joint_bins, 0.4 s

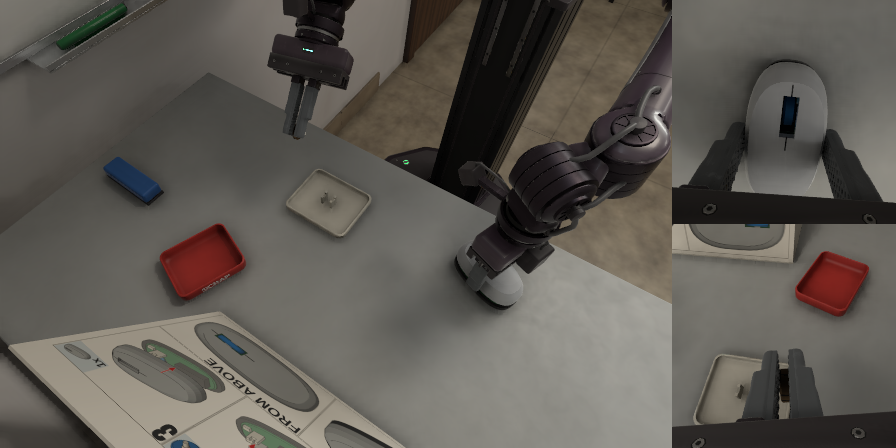R joints -23 2 -13 107 -6 -34 -6, 463 -80 144, 71 29 -64, 38 -93 0, 7. L joints -7 6 6 87 -34 -79 -74, 400 255 35, 0 0 -100, -98 21 0, 57. Torso joints 872. Camera 749 275 595, -38 -37 -85, -68 73 -1

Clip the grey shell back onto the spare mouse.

128 128 128 128 128 128 128 0 129 129 126 124 130 131 129 110 128
